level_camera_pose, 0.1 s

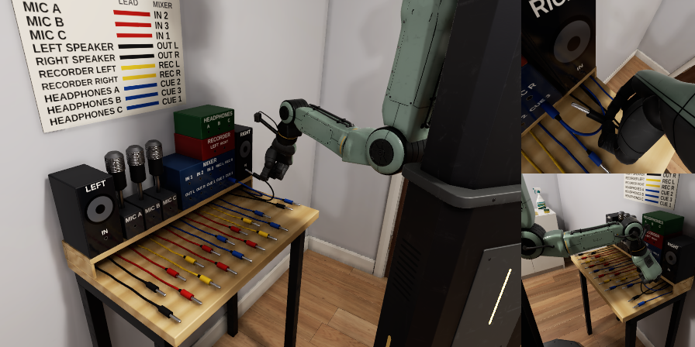R 18 453 997, -42 85 -31, 25 44 86, 0, tips 22 46 129, 26 64 131, 8 54 76, -14 52 68. Base. Camera 539, 1 39 92, 100 -2 0
R504613499458585469525544586000t500500500i500500500m500500500r500500500 B500500500

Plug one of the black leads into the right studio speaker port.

R503616504445581481544547576000t501510495i501492495
